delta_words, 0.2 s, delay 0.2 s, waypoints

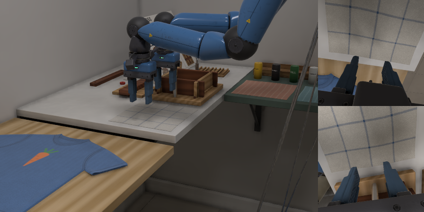R 16 424 1498, 0 100 0, -89 0 46, 46. L -64 420 1339, 0 100 0, 89 0 -46, 46. Base. Camera 506, 0 32 95, 100 1 0

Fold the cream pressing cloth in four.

R right 1 down 50 near 1 tipaway 0 L right 1 down 56 B500500500
